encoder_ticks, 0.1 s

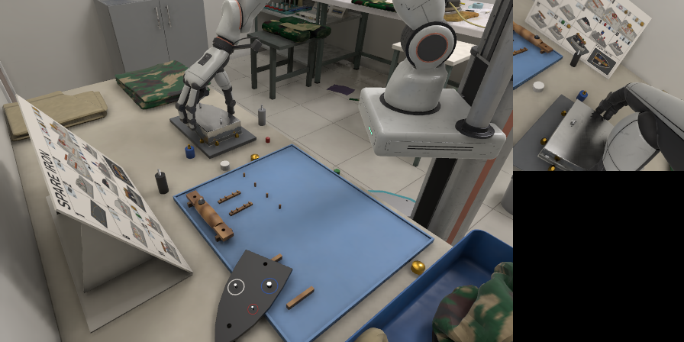R joints 6 27 107 45 40 -100, 656 57 63, -4 4 -100, 76 65 0, 117, tips 21 -4 176, 34 136 178, 8 134 178, -15 60 81, -32 59 74. Torso joints 466. Base. Camera 439 945 551, 7 -79 -61, -100 -8 -2
2121,2350,3261,2564,2508,908,117,21,-4,176,34,136,178,8,134,178,-15,60,81,-32,59,74,466,0,0,2048

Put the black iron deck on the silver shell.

2121,2350,3261,2564,2508,908,119,21,-4,176,34,136,178,8,136,178,-14,57,88,-30,55,81,466,0,0,2048
